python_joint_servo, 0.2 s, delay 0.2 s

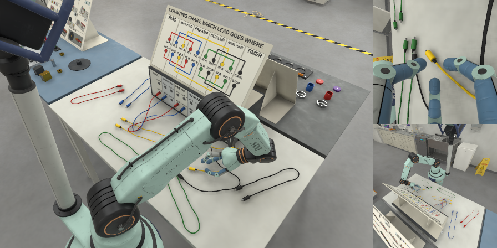R joints 20 48 92 -146 -83 -161, 389 -16 45, -41 71 -58, 29 -50 -82, 30, tips 0 -23 147, 19 12 147, -20 11 147. Torso joints 280. Base. Camera -130 -355 925, 52 46 -72, 66 -75 0
arm.servo_j([0.355, 0.837, 1.599, -2.554, -1.450, -2.808])
arm.gripper.move(0.030)
arm.move_thumb(0.000, -0.023, 0.147)
arm.move_index(0.019, 0.012, 0.147)
arm.move_middle(-0.020, 0.011, 0.147)
torso.move(0.280)
base.move(0.000, 0.000, 0.000)

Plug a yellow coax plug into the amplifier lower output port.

arm.servo_j([0.335, 0.825, 1.683, -2.533, -1.403, -2.847])
arm.gripper.move(0.015)
arm.move_thumb(0.000, -0.018, 0.145)
arm.move_index(0.015, 0.009, 0.145)
arm.move_middle(-0.014, 0.008, 0.145)
